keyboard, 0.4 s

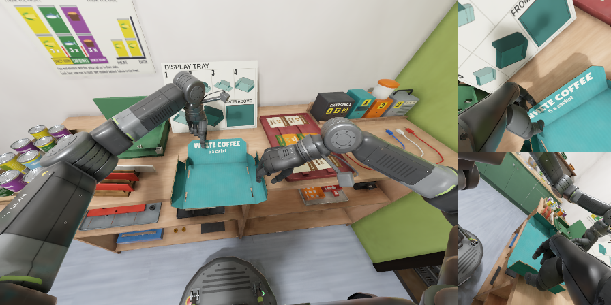R 118 406 252, -15 99 5, -99 -14 -3, 18, tips 15 23 124, 15 70 125, 7 43 74, -10 40 66, -21 39 59. L -98 421 428, 3 88 -47, 6 -47 -88, 18, tips 15 -23 124, 15 -70 125, 6 -43 74, -10 -40 66, -22 -39 60. Base. Head -5 44. Camera 496, 0 74 67, 100 -1 0

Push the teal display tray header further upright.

R> x1 L> w2 k1 x9 thumb 0 -5 0 index 0 4 0
